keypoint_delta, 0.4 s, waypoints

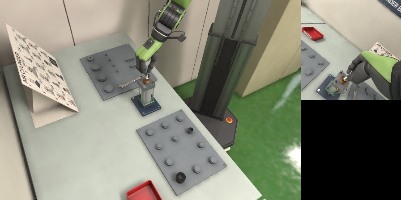R 9 672 712, 0 100 0, -81 0 -58, 1, tips 15 40 124, 23 57 126, 6 55 125, -10 40 64. Base. Camera 881, 2 77 64, 100 -3 0

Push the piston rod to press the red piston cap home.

R500501501504500502497500496t500498500i501499500m500501500r500500502 B500500500
